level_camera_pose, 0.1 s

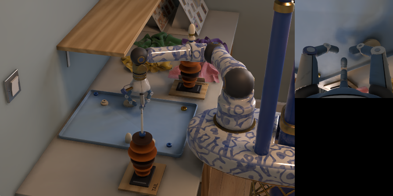R -40 1153 1750, 0 100 0, -20 0 98, 29, tips 0 -23 133, 19 11 133, -20 12 132. Base. Camera 1184, 0 54 84, 100 1 0
R490788688500600500480500598029t500500500i500500500m500500500 B500500500

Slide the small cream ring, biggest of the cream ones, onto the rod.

R485789694500600500480500598029i499499500
